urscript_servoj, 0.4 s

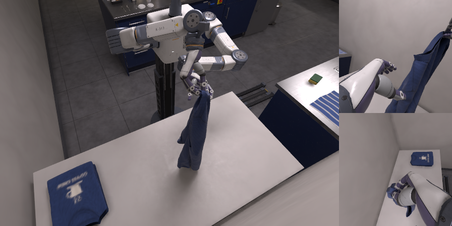R joints -52 147 83 80 78 -97 152, 659 -220 711, 71 29 -64, 3 -92 -38, 0, tips 16 48 121, 17 62 126, 4 56 125, -12 51 122, -28 53 109. L joints 78 2 -86 111 -2 -107 147, 539 -132 497, 73 -55 -41, -67 -69 -27, 77, tips 15 -4 127, 21 -95 127, 4 -98 125, -12 -97 122, -28 -98 106. Torso joints 869. Base. Camera 997 -526 1183, -52 27 -81, 46 89 0
servoj([-0.9021, 2.5609, 1.4561, 1.4018, 1.3627, -1.7004, 2.6548]) # right
rq_move(255) # right
set_thumb([0.016, 0.048, 0.121]) # right
set_index([0.017, 0.062, 0.126]) # right
set_middle([0.004, 0.056, 0.125]) # right
set_ring([-0.012, 0.051, 0.122]) # right
set_little([-0.028, 0.053, 0.109]) # right
servoj([1.3596, 0.0408, -1.5052, 1.9401, -0.0388, -1.8713, 2.5739]) # left
rq_move(50) # left
set_thumb([0.015, -0.004, 0.127]) # left
set_index([0.021, -0.095, 0.127]) # left
set_middle([0.004, -0.098, 0.125]) # left
set_ring([-0.012, -0.097, 0.122]) # left
set_little([-0.028, -0.098, 0.106]) # left
set_torso([0.869])
set_base([0.000, 0.000, 0.0000])

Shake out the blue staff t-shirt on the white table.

servoj([-0.9005, 2.5626, 1.4571, 1.3994, 1.3638, -1.7019, 2.6540]) # right
set_thumb([0.020, 0.073, 0.106]) # right
set_index([0.020, 0.037, 0.116]) # right
set_middle([0.004, 0.048, 0.121]) # right
servoj([1.3678, -0.0792, -1.5015, 1.7493, -0.0344, -1.8305, 2.5570]) # left
rq_move(49) # left
set_thumb([0.015, -0.004, 0.125]) # left
set_index([0.021, -0.093, 0.126]) # left
set_middle([0.004, -0.094, 0.125]) # left
set_ring([-0.012, -0.093, 0.122]) # left
set_little([-0.027, -0.094, 0.107]) # left
set_base([0.000, 0.000, 0.0002])
